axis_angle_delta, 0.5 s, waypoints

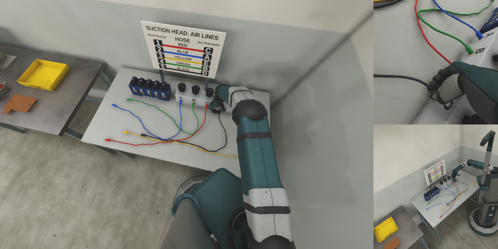R 444 476 57, 44 -39 -81, -49 65 -58, 11, tips 14 35 124, 23 60 125, 7 61 125. Base. Head 53 66. Camera -24 221 923, 24 33 -91, 80 -60 0

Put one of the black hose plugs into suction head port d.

position: 0.7 0.7 0.0; rotation: 0.17 -0.89 0.41 0.2; gripper: 0.0; thumb: 0.1 1.9 -0.7; index: -0.1 -0.6 -0.2; middle: -0.1 -1.2 -0.5
base: 0.0 0.0 0.0
